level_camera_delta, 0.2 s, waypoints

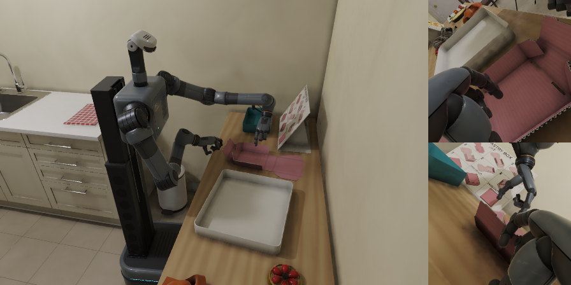R -13 953 1443, 43 90 8, 89 -43 15, 28, tips 17 15 108, 27 77 109, 6 44 75, -13 40 66. L 242 911 1484, 0 100 0, 35 0 93, 54, tips 17 0 122, 28 -95 124, 6 -46 92, -13 -38 77. Base. Camera 1851, -1 53 85, 100 3 0

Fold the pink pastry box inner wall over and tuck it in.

R500500500500500500499t499500500i500500499m500500500r500500500 L500500500500500500542t500513500i501489500m500442533r496441545 B500500500
